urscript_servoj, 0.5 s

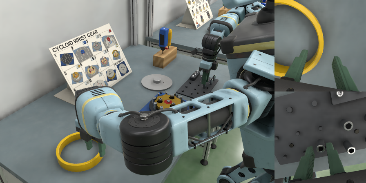R joints 122 59 -122 140 -103 71 -99, 315 -243 50, 0 0 -100, 0 -100 0, 24. L joints 120 70 -113 102 -90 75 -60, 458 431 67, 0 0 -100, -100 0 0, 47. Torso joints 453. Base. Camera 12 855 688, 46 -70 -54, -84 -54 0
servoj([2.1371, 1.0306, -2.1259, 2.4349, -1.8008, 1.2439, -1.7269]) # right
rq_move(200) # right
servoj([2.0994, 1.2286, -1.9691, 1.7726, -1.5673, 1.3164, -1.0391]) # left
rq_move(146) # left
set_torso([0.453])
set_base([0.000, 0.000, 0.0000])

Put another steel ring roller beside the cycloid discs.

servoj([2.1069, 1.0271, -2.1378, 2.4260, -1.8388, 1.2284, -1.7206]) # right
set_base([0.000, 0.000, 0.0002])
